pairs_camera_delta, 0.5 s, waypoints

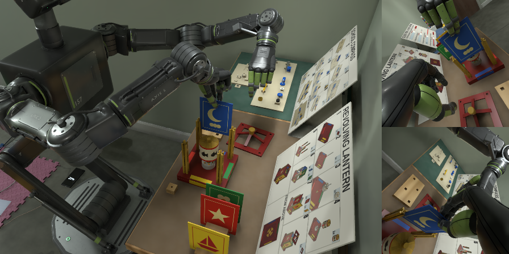R 71 -71 884, 26 76 60, 37 -65 66, 0, tips 15 41 124, 23 54 125, 7 54 124, -10 43 56, -22 42 50. L 197 -117 988, -4 87 49, 31 -45 84, 22, tips 15 -21 124, 15 -73 125, 7 -43 74, -10 -40 66, -22 -39 59. Base. Camera 1540, -2 -76 -65

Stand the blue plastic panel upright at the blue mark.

R: position x=+1 y=+18 z=+16 thumb thumb_x=+1 thumb_y=+11 thumb_z=-4 index index_x=-1 index_y=-6 index_z=-2 middle middle_x=-1 middle_y=-5 middle_z=-2 ring ring_x=+0 ring_y=+0 ring_z=+0 little little_x=+1 little_y=-1 little_z=+1 | L: position x=+0 y=+0 z=+0 rotation rx=+0.1 ry=+0.0 rz=+0.0 grip=+1 thumb thumb_x=+0 thumb_y=+0 thumb_z=+0 index index_x=+0 index_y=+0 index_z=+0 middle middle_x=+0 middle_y=+0 middle_z=+0 ring ring_x=+0 ring_y=+0 ring_z=+0 little little_x=+0 little_y=+1 little_z=+1 | base forward=+0 left=+0 turn_left=+0.0
